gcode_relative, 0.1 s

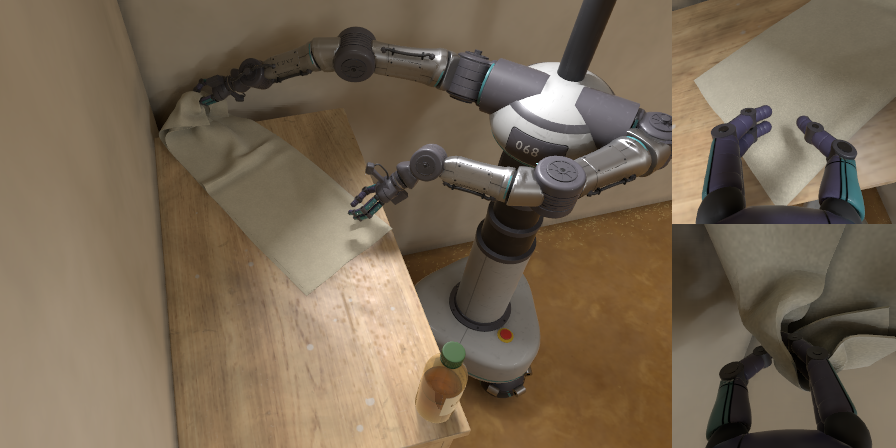R 274 -729 942, 37 -81 -45, 71 56 -42, 0, tips 0 -9 95, 8 -2 97, -8 -1 96. L 367 -254 935, 48 -60 -64, -86 -48 -19, 20, tips 0 16 96, 8 -15 96, -8 -15 96. Camera 1003 78 1790, -54 -32 -78, -51 86 0

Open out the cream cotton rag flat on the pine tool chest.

T2 G91 G1 X5.7 Y1.8 Z-8.0 A-2.3 B-1.4 C-2.0 S20.0
